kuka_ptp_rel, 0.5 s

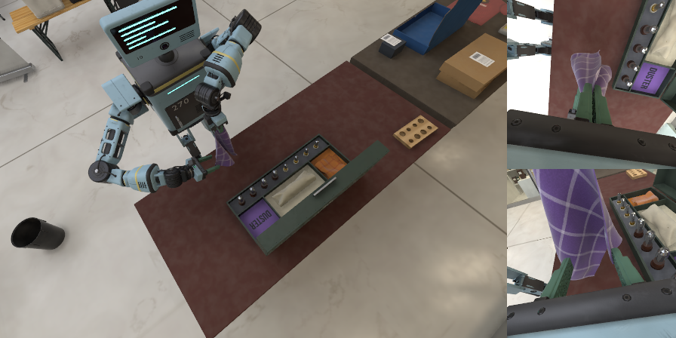R joints 73 56 -74 110 -52 41 -66, 419 -92 1025, 0 92 -40, 100 0 0, 60. L joints 148 9 -115 94 134 -75 -21, 401 3 1191, 0 0 -100, 100 0 0, 2. Torso joints 493. Base. Camera 1034 -203 2036, -40 21 -89, 60 79 -9

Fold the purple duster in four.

R: PTP_REL {A1 0.96, A2 -1.51, A3 -1.00, A4 -3.75, A5 2.14, A6 1.20, A7 -2.63}
L: PTP_REL {A1 -0.22, A2 -0.04, A3 -0.09, A4 -0.05, A5 -0.03, A6 0.08, A7 -0.06}
L: GRIP(0.3)
